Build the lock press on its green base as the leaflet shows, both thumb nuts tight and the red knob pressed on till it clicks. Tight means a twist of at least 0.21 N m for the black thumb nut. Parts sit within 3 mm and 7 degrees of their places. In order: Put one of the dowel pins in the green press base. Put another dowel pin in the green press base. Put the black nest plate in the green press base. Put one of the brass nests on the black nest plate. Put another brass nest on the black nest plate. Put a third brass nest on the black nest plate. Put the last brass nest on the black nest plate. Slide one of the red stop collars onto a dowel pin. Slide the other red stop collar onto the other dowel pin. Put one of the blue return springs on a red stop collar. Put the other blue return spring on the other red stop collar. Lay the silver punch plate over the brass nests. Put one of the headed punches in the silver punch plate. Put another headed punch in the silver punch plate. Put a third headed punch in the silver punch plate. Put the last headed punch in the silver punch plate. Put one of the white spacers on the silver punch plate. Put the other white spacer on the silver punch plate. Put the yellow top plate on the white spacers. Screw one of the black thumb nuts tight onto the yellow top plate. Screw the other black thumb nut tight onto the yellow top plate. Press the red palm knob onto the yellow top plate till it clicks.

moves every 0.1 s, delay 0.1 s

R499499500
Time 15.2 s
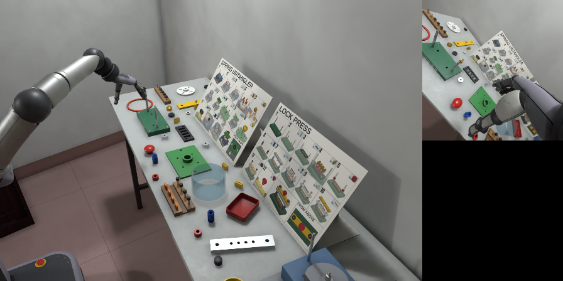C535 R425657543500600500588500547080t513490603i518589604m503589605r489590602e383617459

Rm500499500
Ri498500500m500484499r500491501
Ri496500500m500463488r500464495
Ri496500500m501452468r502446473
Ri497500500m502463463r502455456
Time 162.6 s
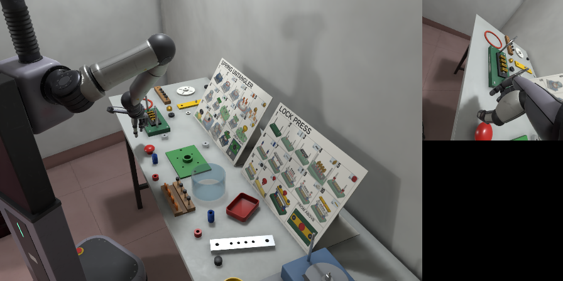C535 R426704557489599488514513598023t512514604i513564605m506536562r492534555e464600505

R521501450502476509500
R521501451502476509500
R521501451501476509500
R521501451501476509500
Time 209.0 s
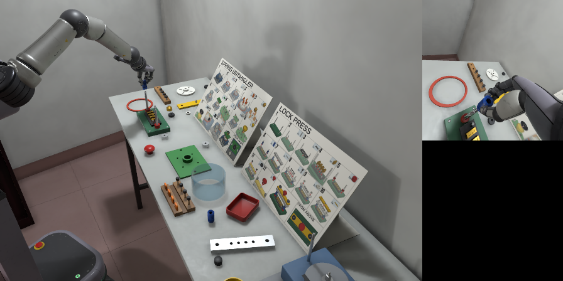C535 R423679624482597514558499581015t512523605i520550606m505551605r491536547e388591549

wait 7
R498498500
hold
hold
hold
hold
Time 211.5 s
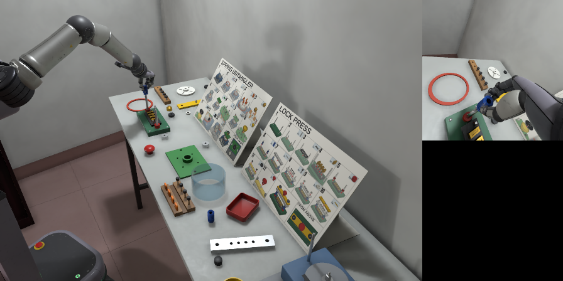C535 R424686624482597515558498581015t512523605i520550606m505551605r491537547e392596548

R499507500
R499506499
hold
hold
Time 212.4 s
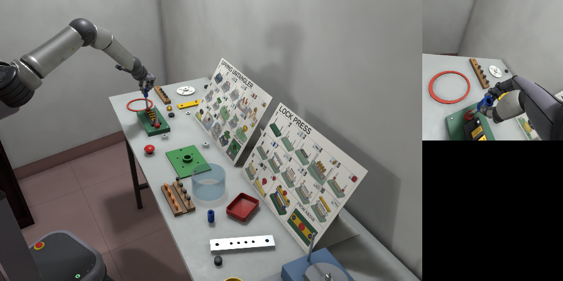C535 R423689624482597515558498581014t512523605i520550606m505550604r491537547e393598548

R499526500
R499529500t502513496i498491497m499496498
R499529500t502511497i498493497m499497499
R499527500500500500500
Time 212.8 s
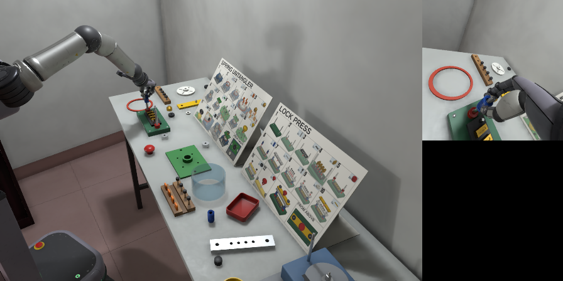C535 R424698624482597515558498581013t511523604i521549606m505550604r491537547e396606549

R498522500m500497499
R498516499
R499509500
hold
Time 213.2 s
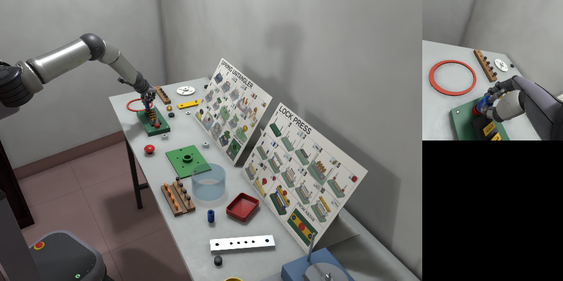C535 R424705624482597515558498581014t512523604i521550606m505550605r491537547e398611549

hold
hold
Rt502509498i498494498
Rt501504499i499497499m500499499
Rt500499500i500501500m500501500
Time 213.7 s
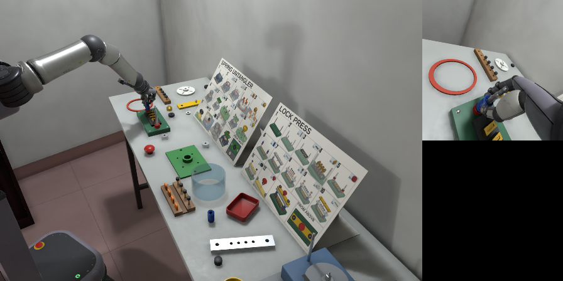C535 R424705624482597515558498581014t512523605i520550606m505550604r491537547e398612549

Rt500498500i500502500m500502500
Rt500497500i500503500m500503500
Rt500496500i500504500m500504500
Rt501491500i500512500m500511501r500499503
Rt501494500r501498505
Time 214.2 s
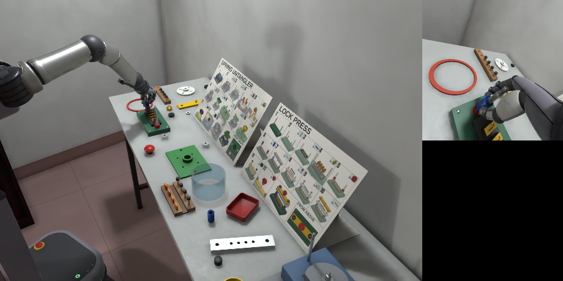C535 R424705624482597515558498581025t512518605i521556606m505556605r491536548e398612549

Rt501497500r501498506
Rm500503500r501498505
hold
Rr500500502
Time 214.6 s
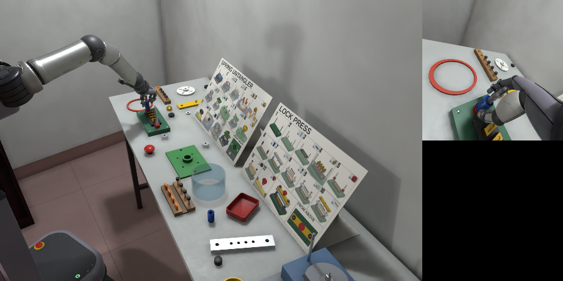C535 R424705624482597515558498581036t512515605i520564606m505563605r492534554e398612549

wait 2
R499498499
R499486499
R499470499
R507457491500503500500
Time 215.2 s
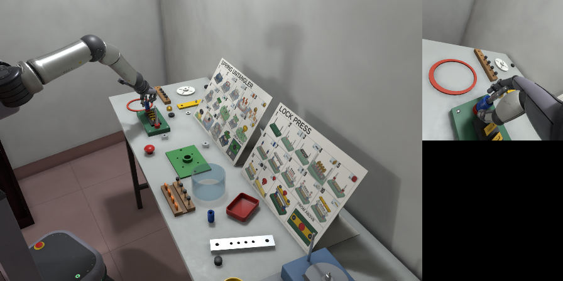C535 R424703624482597515558498581036t512515605i520564606m505563605r492534555e397609548

R518452481500506500500
R532462467500511500500
R543477457500514501500
R549490450500516501500
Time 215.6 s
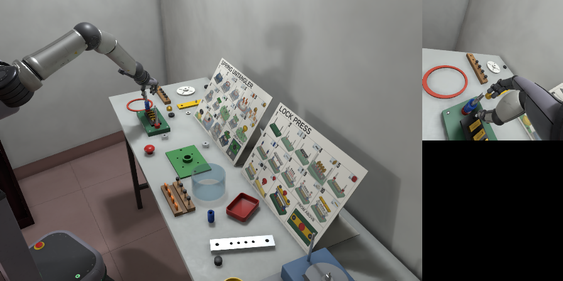C535 R430690618483597516564498577036t512515605i520564606m505563605r492534555e398597543

R551497448500516500500
R552498447500517500500
R551499447500517500500
R552499447500517500500
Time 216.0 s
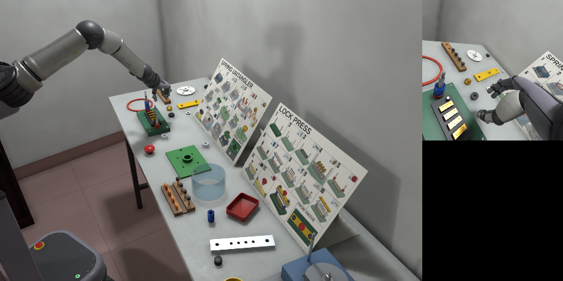C535 R447689602486597519577498564036t512515605i520564606m505563605r492534555e405596533

R552499448500517500500
R552500448500517500500
R552499447500517500500
R551499446500517500500
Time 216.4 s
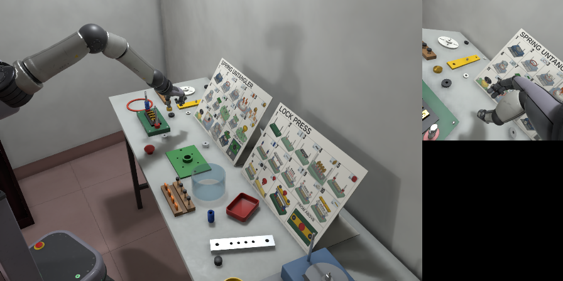C535 R466689584490597522588499547036t512515605i520564606m505563605r492534555e409597526

R550499445500517500500
R548499443500518500500
R544499441500518500500
R539498438500518499500
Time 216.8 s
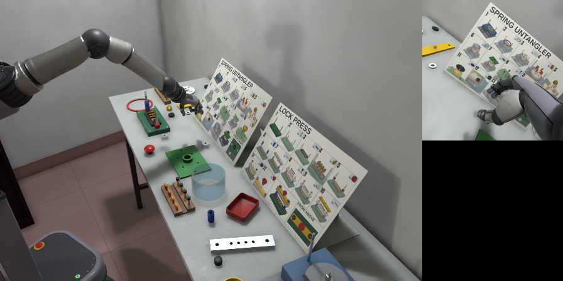C535 R480689568493597524595499531036t512515605i520564606m505563605r492534555e412600522

R534499435500518499500e507505484
R528499431500519500500e506502480
R523499429500519500500e506501479
R516498428500518500500
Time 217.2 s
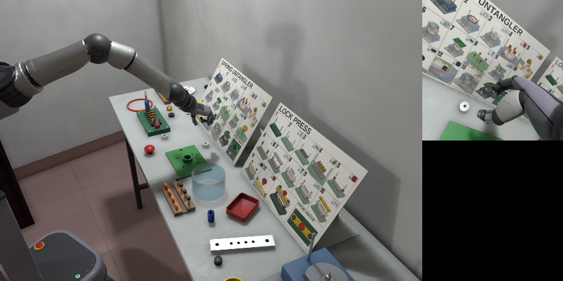C535 R492689548498597525599499512036t512515605i520564606m505563605r492534555e414601515

R510499427500518500500
R505499426500518500500
R502499425500517500500
R501499425500517500500
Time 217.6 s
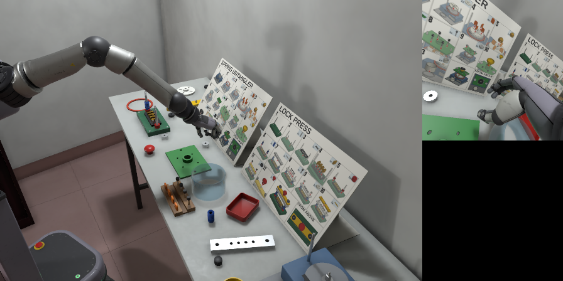C535 R496689524503597525600499492036t512515605i520564606m505563605r492534555e415599505

R500500425500517500500
R500500426500517500500
R499500426500517500500
R500499426500517500500
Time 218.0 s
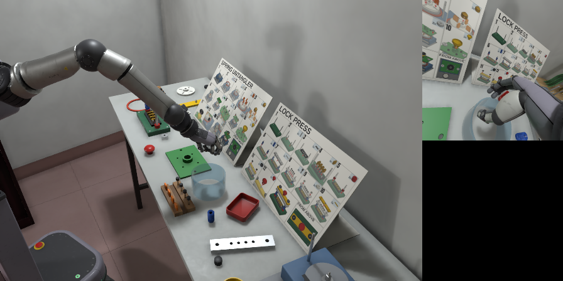C535 R497689497508597525596500471036t512515605i520564606m505563605r492534555e415598494

R500499426500517500500
R500500426500518500500
R500501426500518500500
R500513432500516500500
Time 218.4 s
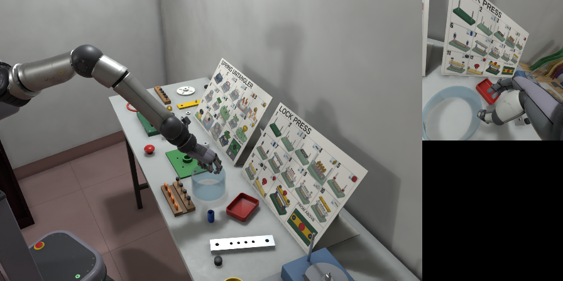C535 R498689474512596523588500453036t512515605i520564606m505563605r492534555e415600488

R500528440500514500500
R500541458500510500500
R500547474499506500500
R499536488
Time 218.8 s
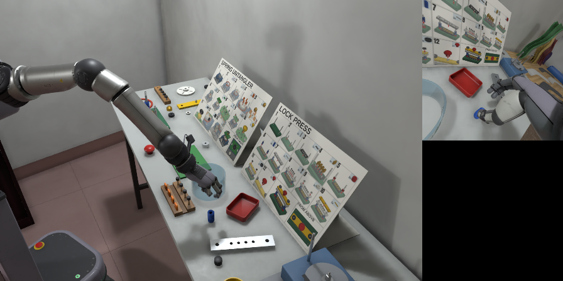C535 R498700458514597522582501443036t512515605i520564606m505563605r492534555e417613483

R498521495
hold
hold
hold
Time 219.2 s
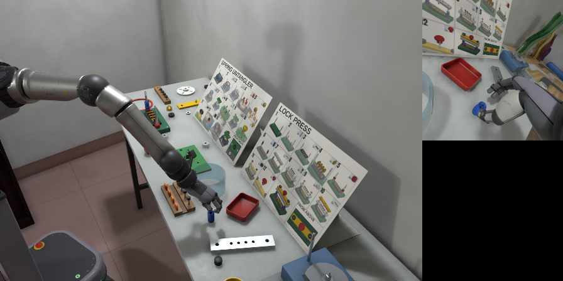C535 R498706457515597521582500442036t512515605i520564606m505563605r492534555e417618482

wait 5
R499499502
hold
hold
hold
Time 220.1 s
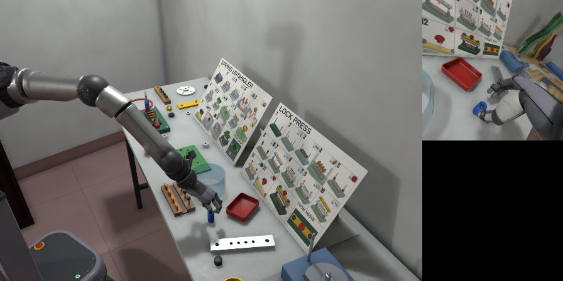C535 R498706457515597521582500442036t512515605i520564606m505563605r492534555e417618482

R500506500
R501513499
R500519499
R500519499
R499516499
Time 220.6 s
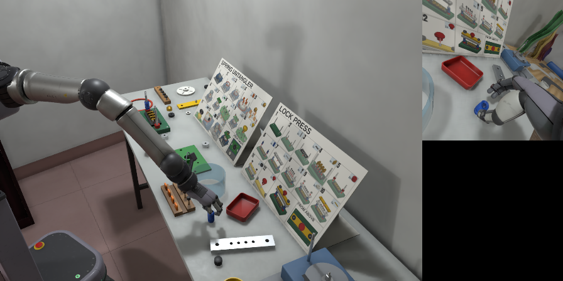C535 R499710457515597521582500442036t512515605i520564606m505563605r492534555e417623482

R499512499
R498507500501501499500
hold
hold
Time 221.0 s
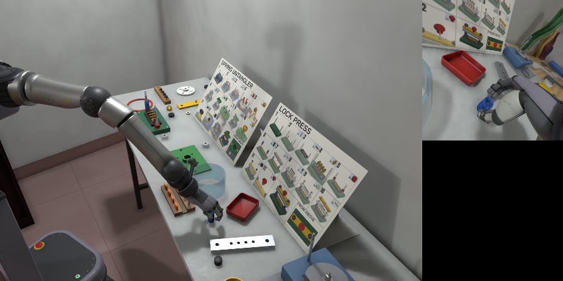C535 R499714456515597521581500442036t512515605i520564606m505563605r492534555e417627481

R498499501500500500500
hold
hold
Rt500505500i499493500m500495500
R499498500
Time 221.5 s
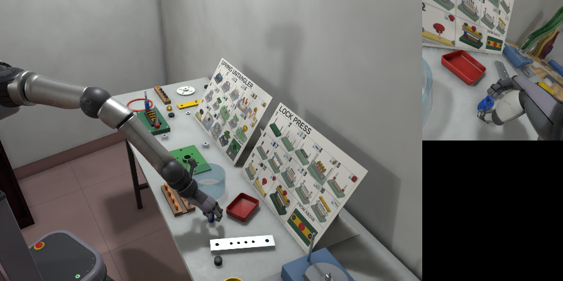C535 R499714456515596522581500442034t513516605i520563606m505562605r492534555e417627481

Rt500505500i500493499m500495500
Rt500505500i500492499m500495500
Rt500504500m500495500
Rt500505500i500495500m500495500
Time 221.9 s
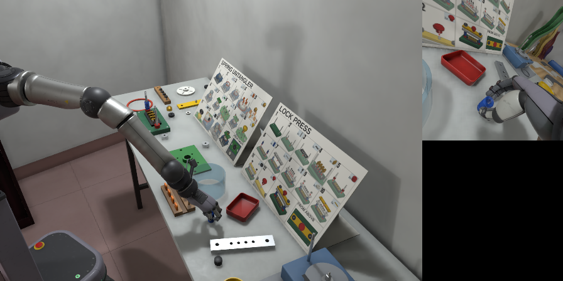C535 R499714456515596522581500442020t513522605i520553605m505556605r492534555e417627481

Rt500505500i500496500m500495500
Rt500505500i500496500m500495500
Rt500501500i500498500m500499500
Rt500506498i499498499m500498498
Rt501510497i499497499m500496498r500500497
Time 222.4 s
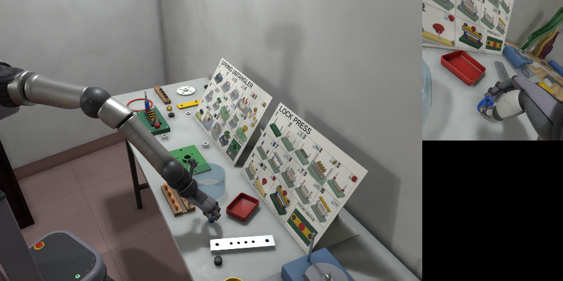C535 R499714456515596522581500442016t513523605i520550606m505553606r492534555e417627481

Rm500496498
R499492501i499496498m500495498
R499480502i499495498r500500498
R499468502r500500498
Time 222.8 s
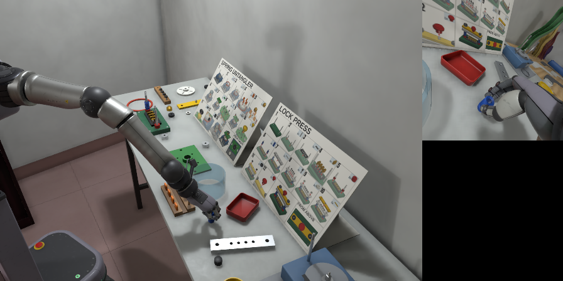C535 R499713456515596521581500442014t513525604i520550605m505553605r492534552e417625481

R499460501t500509498r500500498
R498464500
R498476500i500496499r500500498
hold
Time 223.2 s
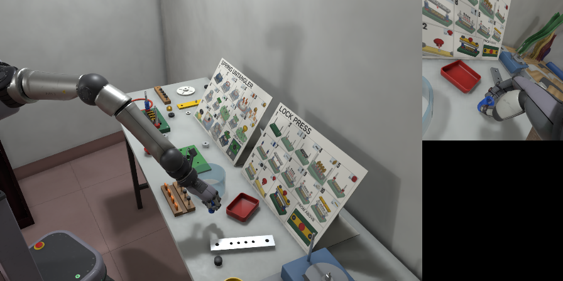C535 R499702457515596522581500442014t513525605i520550605m505553605r492534550e417615482

hold
R499498500r500501498
hold
R499496501
R498484503e500489507
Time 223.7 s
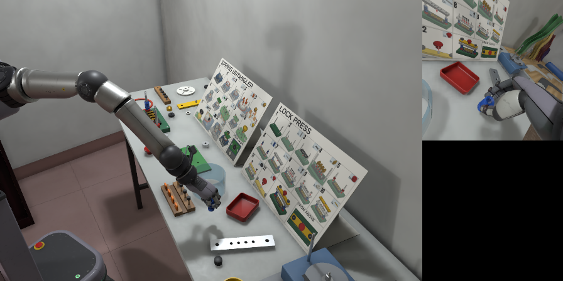C535 R499701456515596521581500442014t513525605i520550605m505553605r492535547e417614482

R496470507r499501499
R491461520500499500500
R484460534500498500500
R477469548499497500500
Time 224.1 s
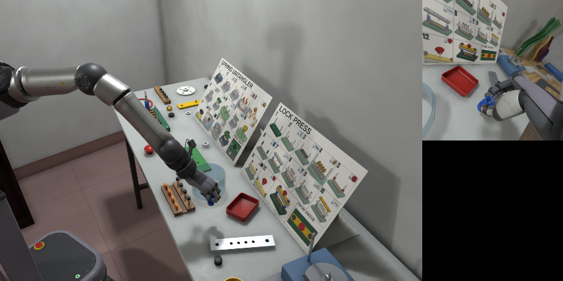C535 R497692461515596522582500442014t513525605i520550605m505553605r491536546e416604486

R472479556499497500500
R470487561499496500500
R470490564500496501500
R470491565500496501500e488474510
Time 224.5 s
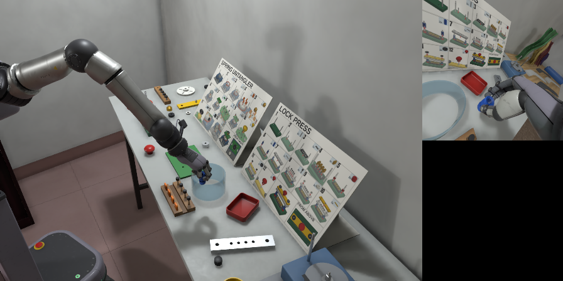C535 R488686479515597521584499445014t513525605i520550605m505553605r491536546e411590488

R470491565500496501500e489477514
R470492565499496500500e490480516
R470492564499496500500
R470492565500496500500
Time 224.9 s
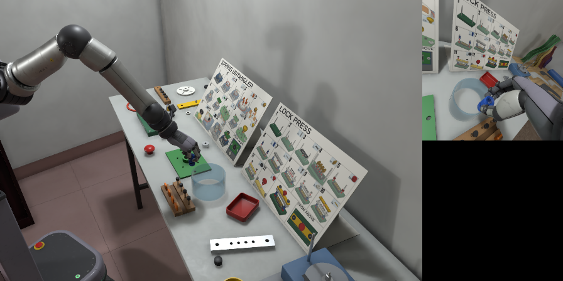C535 R480684497514597521586499448014t513525605i520550605m505553605r491536546e407583493

R470492565500496500500
R470492564500496500500
R470492564
R470492564500497501500
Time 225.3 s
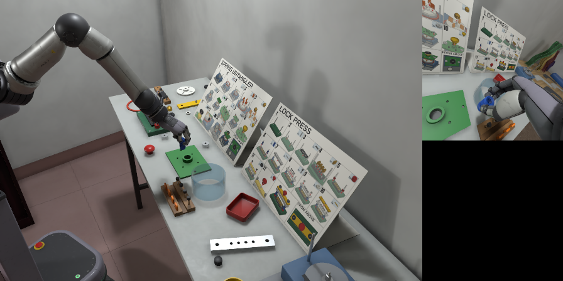C535 R470681520513597522588499452014t513525605i520550605m505553605r491536546e404579503

R470492564500496501500e487492538
R471492565e486493537
R470492564499496500500e486495535
R470492564499496500500e485497535
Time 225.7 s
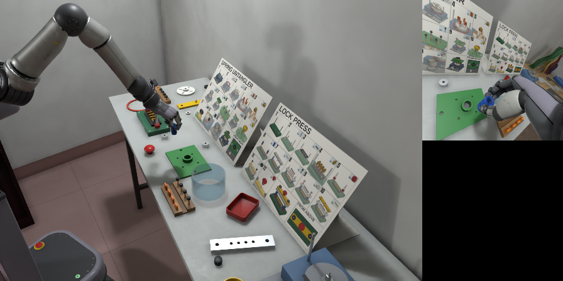C535 R462679538512597522589499455014t513525605i520550605m505553605r491536546e399576516

R470492564499496500500e485498533
R470491565500496500500e485500531
R470492565500496500500e486502530
R471491564500496500500e487504528
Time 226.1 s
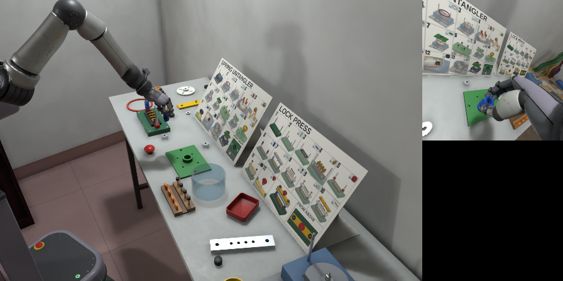C535 R453677559511597521591498459014t513525605i520550605m505553605r491536546e394576526

R470492564500496501500e488507528
R470491564500496501500
R471494562500496500500
R476504550500497500500
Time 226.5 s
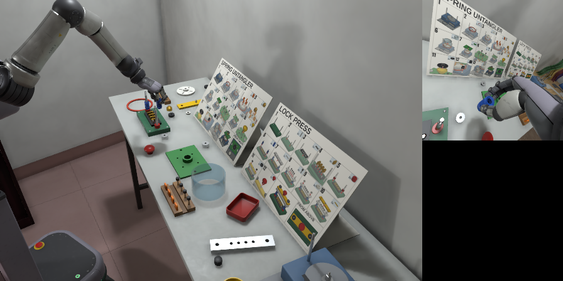C535 R443674581510597521593499463014t513525605i520550605m505553605r491536546e391578535

R483515535
R490516519
hold
hold
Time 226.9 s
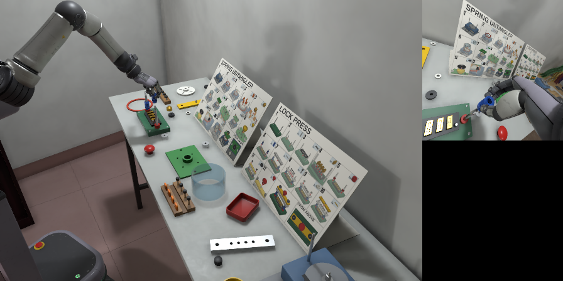C535 R439678590509597521593499464014t513525605i520550605m505553605r491536546e390583541

hold
R498499500
hold
hold
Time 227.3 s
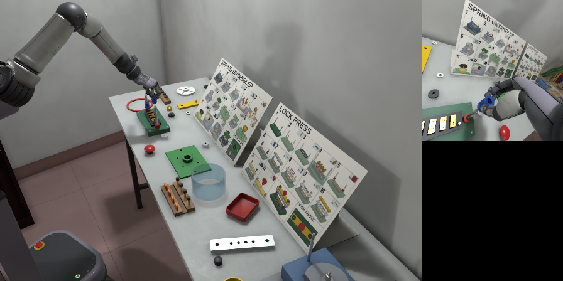C535 R438679591509597522594499465014t513525605i520550605m505553605r491536546e390583541

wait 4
R500499499
hold
hold
R499500499
R499502498
R499504498
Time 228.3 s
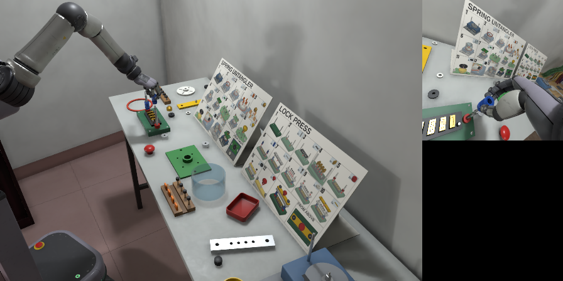C535 R439679590509597522594499465014t513525605i520550605m505553605r491536546e390583541

R500506497
R500506498
R500507499
R499506500
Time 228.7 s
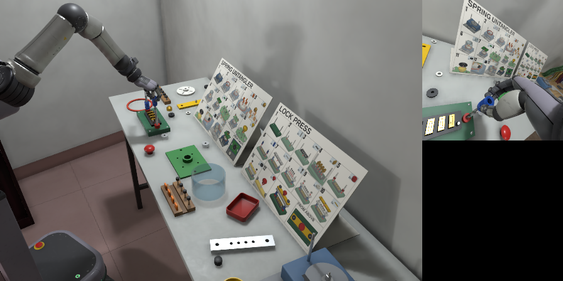C535 R439681590509597521594499465014t513525605i520550605m505553605r491536546e390585542

R499507500t501509498i499496499m500495499
R499507500
R499507499
R499507499
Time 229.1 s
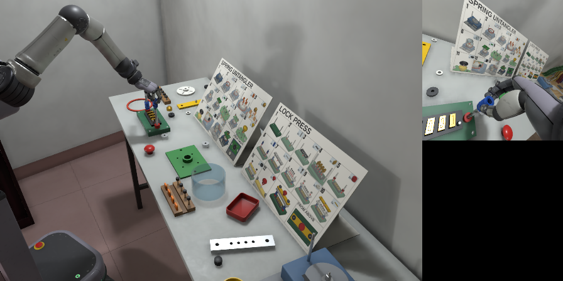C535 R439684590509597522594499465014t513525605i520550605m505553606r491536546e391586543

R499506499
R498507500
R498507500
R498507500
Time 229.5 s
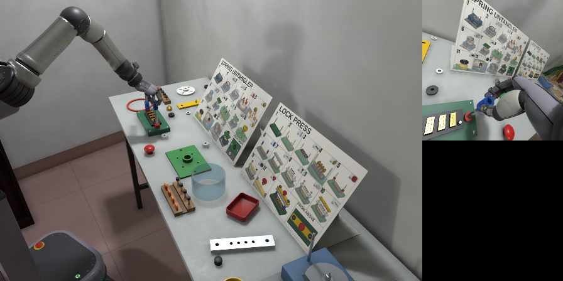C535 R439687590509597521594499465014t513525605i520550605m505553606r491536546e391588544

R499505500
R499503500
hold
hold
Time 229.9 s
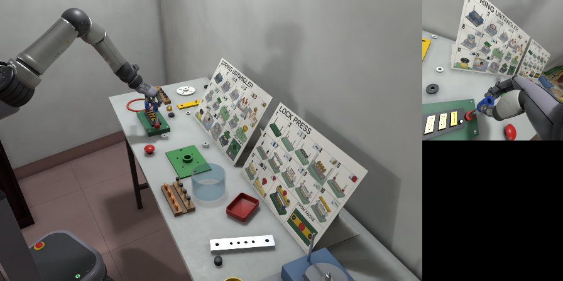C535 R439688590509597522594499465014t513525605i520550605m505552606r491536546e391589545

hold
R499500500t500510497m500495498
R499507500t501514496i499494498m500493497
R499516500t501515495
R499524500t501516495i498492497m499492496
R499528500
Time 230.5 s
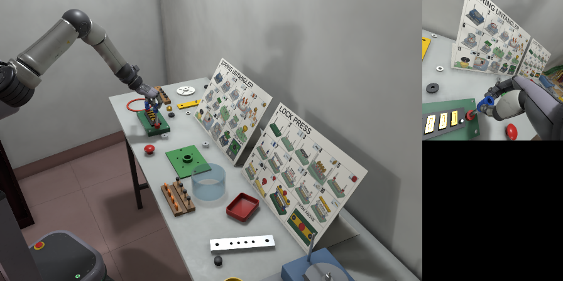C535 R439691590509597522594499465013t513526605i520550605m506552606r491536546e391592546

R499530499t501515495
R499529499i499493498m500492497
R499525499
R499519499
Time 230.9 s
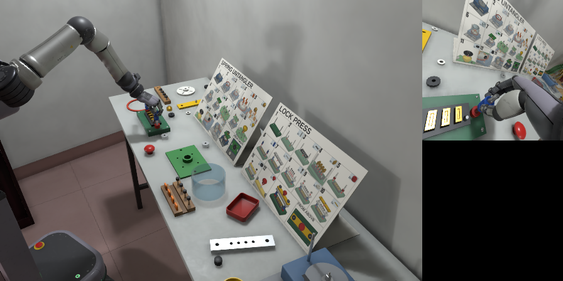C535 R439702590509597521593499465013t513525605i520550605m505552605r491536546e392599550

R499512499
hold
hold
hold
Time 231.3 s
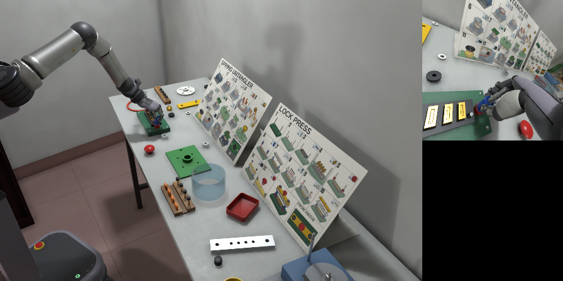C535 R439705590509597522594499465013t513525605i520549605m505552605r491536546e392601551

Rt500513496i499494498m500494497
Rt500505499i500498499m500498499
Rt500499500i500501500m500501500
Rt500498500i500502500m500502500
Rt500497500i500503500m500503500
Rt500496500i500504500m500504500
Rt500490499i500513500m500511500r500499504
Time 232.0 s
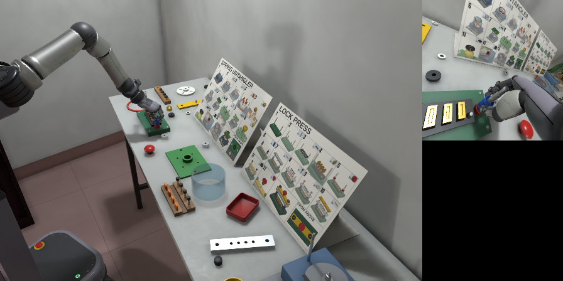C535 R439705590509597521594499465020t513521605i521553605m505555605r491536546e392601550

Rt499483500i499520500m500518500r501498505
Rt499486500r501498506
Rr500499505
Rt500497500m500503500r500500504
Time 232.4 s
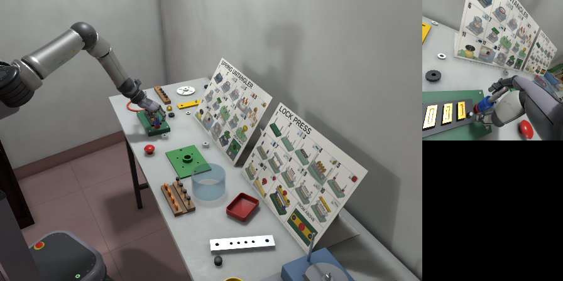C535 R439705590509597522594499465053t512506605i520572605m505572605r492534553e392601550

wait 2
Rr500500501
R499497500
R499485500
R499469499
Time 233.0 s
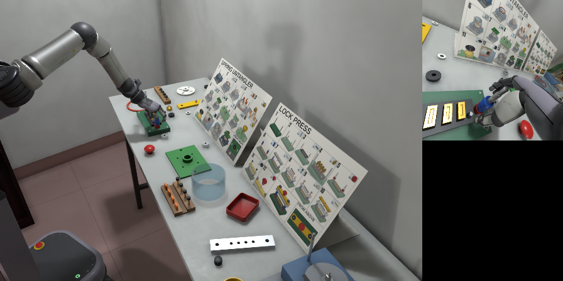C535 R439704590509597521594499465054t513505605i520573605m505573605r492534555e392601550

R502452496
R505443490
R514451478498506501500
R522467466495513503500
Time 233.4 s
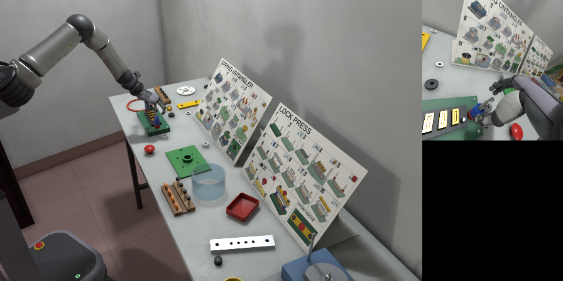C535 R440691588509597522593499464054t513505605i520573605m505573605r492534555e392589543

R531486455494518505500
R535499449493520506500
R533510452494518505500e521512483
R526516459495514504500
